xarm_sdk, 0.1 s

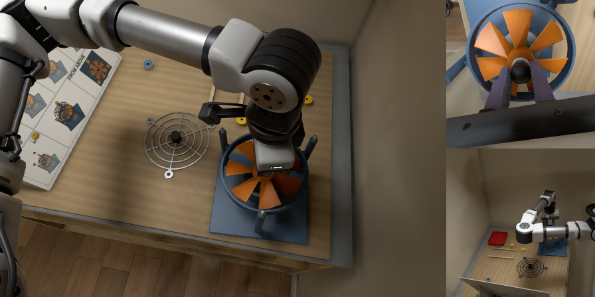R 467 -296 161, -1 0 -100, 100 8 -1, 26. Base. Camera 274 -255 605, 44 7 -90, 2 -100 -6
arm.set_servo_cartesian([467.5, -295.8, 161.0, -179.6, -0.1, 94.3])
arm.set_gripper_position(201)
base.move(0.0, 0.0, 0.0)

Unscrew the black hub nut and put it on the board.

arm.set_servo_cartesian([468.3, -295.9, 160.8, -179.7, -0.1, 100.7])
arm.set_gripper_position(0)
base.move(0.1, 0.0, 0.0)
